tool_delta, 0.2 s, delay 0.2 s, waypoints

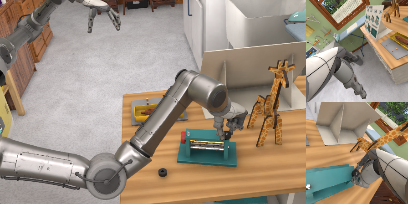R 174 650 778, -4 100 2, 80 2 60, 11, tips 15 31 134, 16 69 135, 7 48 68, -12 47 60. L -256 492 1343, 0 100 0, -98 0 -17, 104, tips 9 10 133, 25 -112 135, 6 -113 135, -11 -113 131. Camera 758, -5 55 83, 100 8 0

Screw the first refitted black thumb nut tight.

R500500500500500512489t501513496i502485495m500500500r500500500 L500500500500500500500
